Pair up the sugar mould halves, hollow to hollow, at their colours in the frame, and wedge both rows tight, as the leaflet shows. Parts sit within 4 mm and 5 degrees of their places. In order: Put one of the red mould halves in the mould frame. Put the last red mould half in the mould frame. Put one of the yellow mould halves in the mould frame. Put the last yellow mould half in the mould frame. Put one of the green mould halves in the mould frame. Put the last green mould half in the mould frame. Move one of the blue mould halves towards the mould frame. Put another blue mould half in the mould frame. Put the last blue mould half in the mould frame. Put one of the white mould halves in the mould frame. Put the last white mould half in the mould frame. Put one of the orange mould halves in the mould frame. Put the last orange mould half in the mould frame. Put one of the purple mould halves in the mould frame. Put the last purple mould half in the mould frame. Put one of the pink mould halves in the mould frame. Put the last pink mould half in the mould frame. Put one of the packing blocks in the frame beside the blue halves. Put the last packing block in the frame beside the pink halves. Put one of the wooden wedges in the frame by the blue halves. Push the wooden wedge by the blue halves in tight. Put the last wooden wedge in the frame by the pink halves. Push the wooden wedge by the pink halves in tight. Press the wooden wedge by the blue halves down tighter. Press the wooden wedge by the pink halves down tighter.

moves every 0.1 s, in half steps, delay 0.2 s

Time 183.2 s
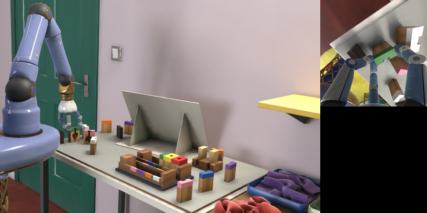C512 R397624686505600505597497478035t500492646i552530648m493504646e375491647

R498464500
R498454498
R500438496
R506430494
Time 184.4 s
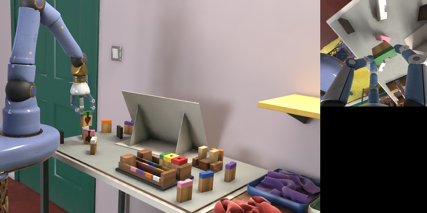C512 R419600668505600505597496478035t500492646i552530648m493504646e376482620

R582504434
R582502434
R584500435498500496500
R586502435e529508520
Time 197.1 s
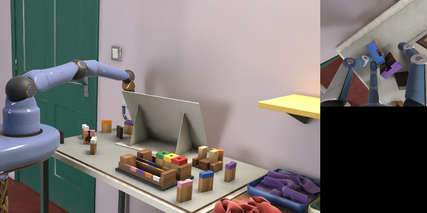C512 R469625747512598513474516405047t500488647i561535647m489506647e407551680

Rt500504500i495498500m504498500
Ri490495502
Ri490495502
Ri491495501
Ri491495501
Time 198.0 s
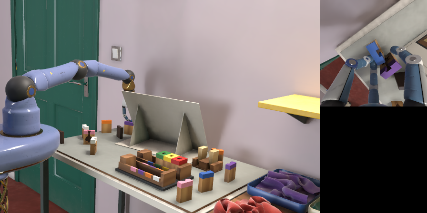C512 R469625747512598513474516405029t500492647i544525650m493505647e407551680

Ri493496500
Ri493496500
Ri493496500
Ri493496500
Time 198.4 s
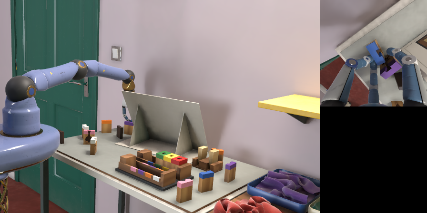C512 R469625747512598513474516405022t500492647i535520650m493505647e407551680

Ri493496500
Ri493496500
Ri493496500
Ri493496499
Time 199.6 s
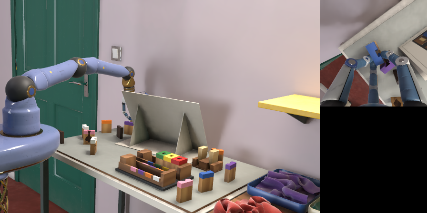C512 R468618747512598513474516405014t500492646i524514651m492504646e406547679

R451434513500494498500
R434438504500492498500
R423448482500490498500e410416499
R426466456498490498500
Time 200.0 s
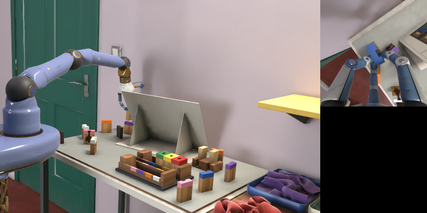C512 R458604749512598514478517404014t500492646i525514651m493505647e397535680

R429484438498492500500
R434498428498492502500
R436504424496492502500
R436504422496490500500
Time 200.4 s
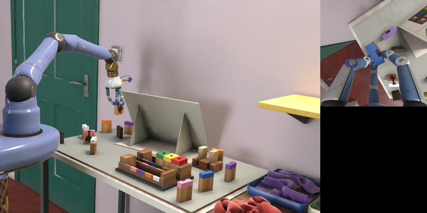C512 R443599737512598516485517403014t500492646i525514651m493505647e378516674

R436504420496490500500
R436504418498492502500
R440504419498492502500
R445504417496490500500
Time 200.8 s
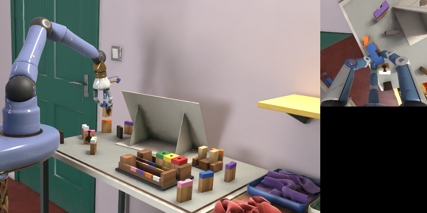C512 R429599720511598516491517402014t500492646i525514651m493505647e368502662

R449504411496490500500
R465506408498492502500
R489506405498492502500
R515508407496490502500
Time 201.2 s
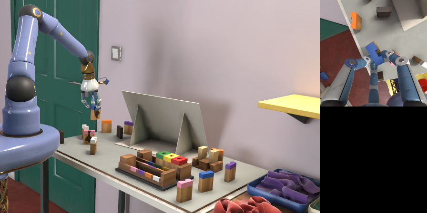C512 R419599698509598516499516401014t500492646i525514651m493505647e364491646

R539508410496492502500
R555508415498494500500
R562508421498494500500
R566508424498494500500
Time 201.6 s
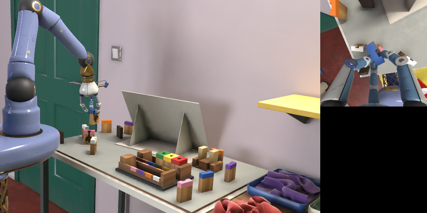C512 R426600682508598516504516401014t500492646i525514651m493505647e371486636

R566506422498494500500
R567506420500494500500
R571510420500494500500e542508508
R572516422498494500500
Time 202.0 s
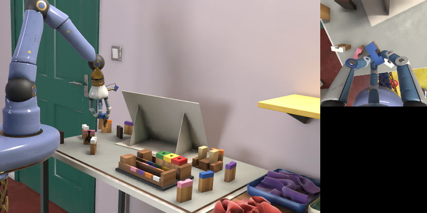C512 R442601663506598516509516402014t500492646i525514651m493505647e379486633

R568522426498496500500
R562534431498496500500
R553550443500496500500
R540562460
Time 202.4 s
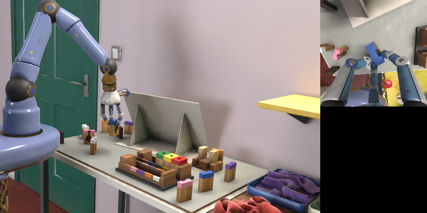C512 R456607648505599516513515402014t500493646i525514651m493505647e391490637

R526564473
R513556485
R507544490
R504530492
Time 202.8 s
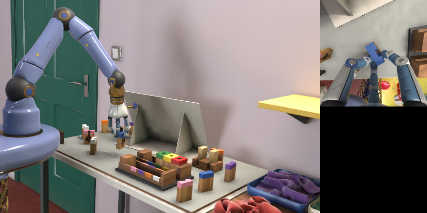C512 R461619643504599516513515402014t500493646i525514651m493505647e404496641

hold
hold
hold
R500504500
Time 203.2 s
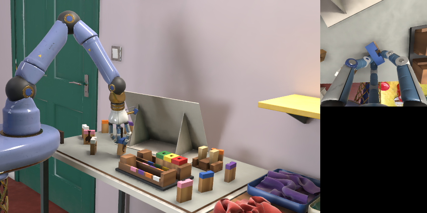C512 R462621642505599516514515402014t500493646i525514651m493505647e406498641

R498508502500502494500
R494516504505506482500
R488520501505508478500
R490520497
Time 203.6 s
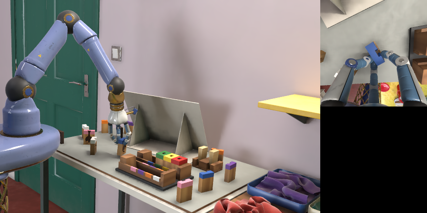C512 R462622643511598518513516402014t500493646i525514651m493505647e406497639

R496518500500502496500
R500514502
R500510500
hold
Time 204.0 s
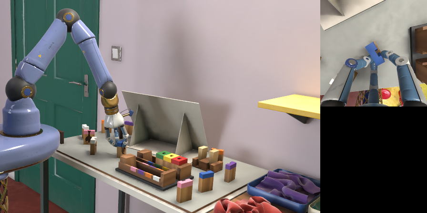C512 R461625642517597518511516402014t500493646i525514651m493505647e407496637

hold
hold
Rt500495500i508505501m496502500
Rt500495499i509505502
Rt500495499i509505501m496502500
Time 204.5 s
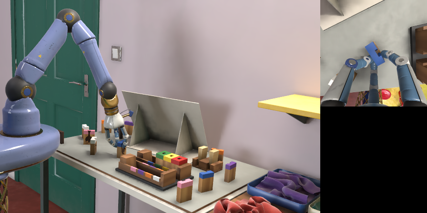C512 R461626642517597518511516402014t500493646i525514651m493505646e407496637

Rt500498500i509506501
Rt500500501i509506500m499500500
Ri508505500m500499500
Rt500501501i506504499
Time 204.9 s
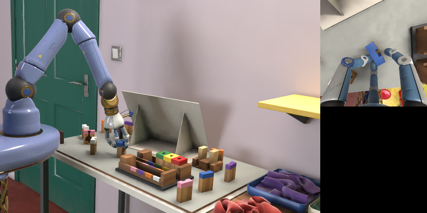C512 R460626642517597518511516402030t500487646i538522653m489507646e407496637

Ri506503499
Ri505503498
Ri506503498
Ri506504498
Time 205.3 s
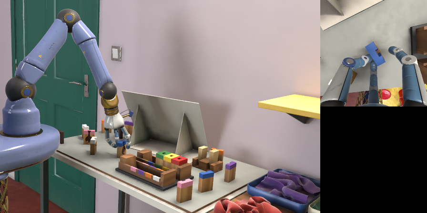C512 R460626642517597518511516402035t500488646i545526651m490506646e407496637

Ri507504498
R500502500i508505498
R496498500i508505498
R494492502i508505498
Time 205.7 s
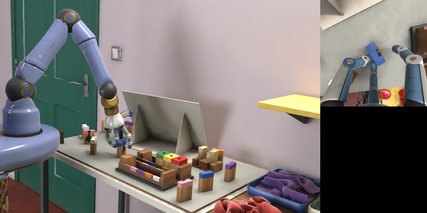C512 R460626642517597518511516402040t500488647i552530649m490506646e407496637

R496484502i506503498
R498476502
R498464500
R500458498498496500500
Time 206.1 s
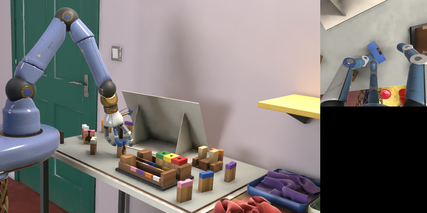C512 R460622643517597518511516402046t500488647i560535647m490506646e403494636

R513460485494486500500
R526466471492476502500
R536480460490470501500
R541492456488468501500
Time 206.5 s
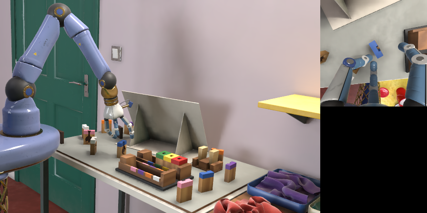C512 R461613641516597517518514403047t500488647i561535646m490506646e398491634

R542498458488466501500
R542498462490466501500
R542496460490466501500
R544496458490466503500
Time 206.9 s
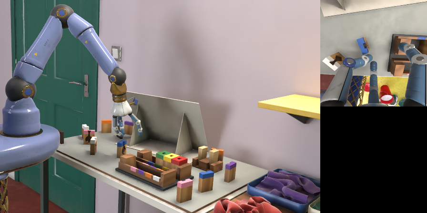C512 R470610632511599512541507409047t500488647i561535646m490506646e405494634

R544496460490468503500
R542496460490468503500
R542496460492466504500
R542496460492466504500
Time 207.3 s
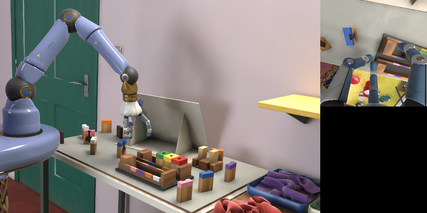C512 R479609623506600507562502422047t500488647i561535646m490506646e413498633

R540498460492468504500
R538498462494468504500
R534500468494472504500e528522494
R526500473496480502500
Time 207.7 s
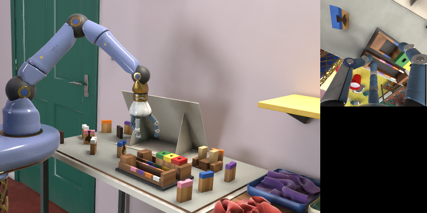C512 R488607614502600502580500440047t500488647i561535646m490506646e421503630

R513502487498488500500
R504502494
hold
hold
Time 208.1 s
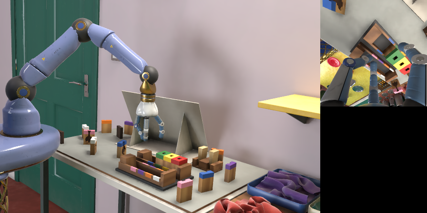C512 R493607610500600500587500451047t500488647i561535646m490506646e424505629

hold
B500495500
B500487500
B500478500
B501469500
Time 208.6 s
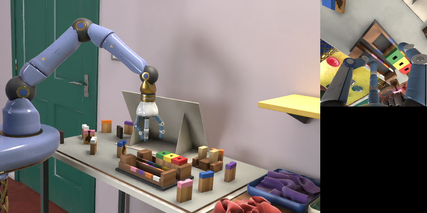C512 R494606608500600500587500451047t500488647i561535646m490506646e425505627

B501461500
B501455500
B501451500
B501448500
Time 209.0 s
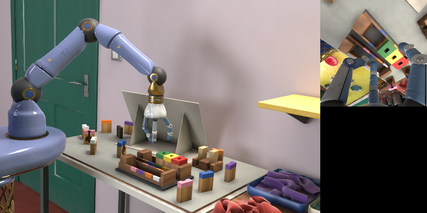C512 R507606598500600500587500451047t500488647i561535646m490506646e437505617

B501447500
B501448500
B501451500
B500456500
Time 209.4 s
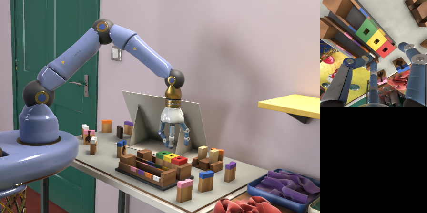C512 R523607583500600500587500451047t500488647i561535646m490506646e454505602

B500463500
B501470500
B501479500
R500504502 B500488500
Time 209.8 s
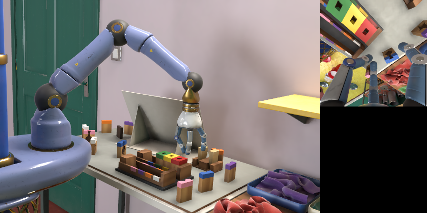C512 R534606573500600500587500451047t500488647i561535646m490506646e466505591

hold
hold
hold
hold
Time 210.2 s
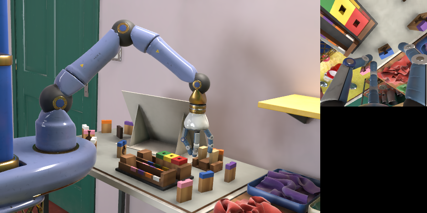C512 R538607570500600500587500451047t500488647i561535646m490506646e469505589

hold
R505510490
R511518481500498498500
R516526471502496496500
